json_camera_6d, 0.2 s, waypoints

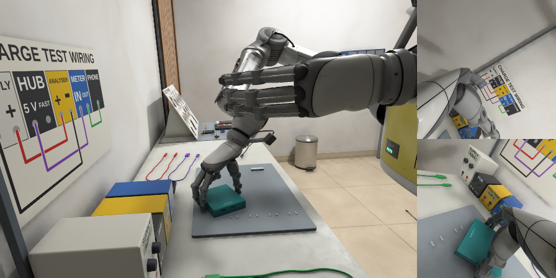R 32 153 650, 4 96 28, -92 15 -38, 97, tips 9 -7 133, 26 106 135, 7 106 135, -11 46 62. L 73 -92 355, -66 -20 73, 74 -38 56, 104, tips 9 10 133, 25 -112 135, 6 -113 135, -11 -113 131. Base. Camera 364, -6 -96 -28
{"right": {"position": [0.032, 0.153, 0.650], "rotation": [0.401, 0.237, -0.885, -0.915, 0.147, -0.376], "gripper": 0.097, "thumb": [0.009, -0.007, 0.133], "index": [0.026, 0.106, 0.135], "middle": [0.007, 0.106, 0.135], "ring": [-0.011, 0.046, 0.062]}, "left": {"position": [0.073, -0.092, 0.355], "rotation": [-0.160, -0.905, -0.393, 0.735, -0.376, 0.564], "gripper": 0.104, "thumb": [0.009, 0.010, 0.133], "index": [0.025, -0.112, 0.135], "middle": [0.006, -0.113, 0.135], "ring": [-0.011, -0.113, 0.131]}, "base": [0.000, 0.000, 0.000]}

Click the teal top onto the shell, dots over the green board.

{"right": {"position": [0.032, 0.127, 0.642], "rotation": [0.401, 0.237, -0.885, -0.915, 0.147, -0.376], "gripper": 0.104, "thumb": [0.009, -0.009, 0.133], "index": [0.025, 0.112, 0.134], "middle": [0.007, 0.113, 0.135], "ring": [-0.011, 0.045, 0.068]}, "left": {"position": [0.073, -0.092, 0.355], "rotation": [-0.160, -0.906, -0.393, 0.735, -0.375, 0.565], "gripper": 0.104, "thumb": [0.009, 0.010, 0.133], "index": [0.025, -0.112, 0.135], "middle": [0.006, -0.113, 0.135], "ring": [-0.011, -0.113, 0.131]}, "base": [0.000, 0.000, 0.000]}
